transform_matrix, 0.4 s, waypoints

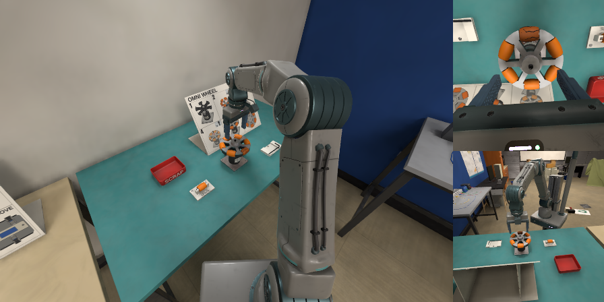R 602 88 184, 1 0 -100, -68 74 -1, 92. Base. Head -2 43. Camera 6 147 622, 73 -2 -68, -3 -100 0
matrix: -0.736 -0.677 0.009 0.602 -0.677 0.736 -0.001 0.088 -0.006 -0.007 -1.000 0.184; gripper: 0.092
base: 0.000 0.000 0.000
head: -0.033 0.750

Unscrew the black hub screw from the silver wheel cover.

matrix: -0.999 0.038 0.007 0.600 0.038 0.999 0.001 0.090 -0.007 0.002 -1.000 0.178; gripper: 0.074
head: -0.048 0.748
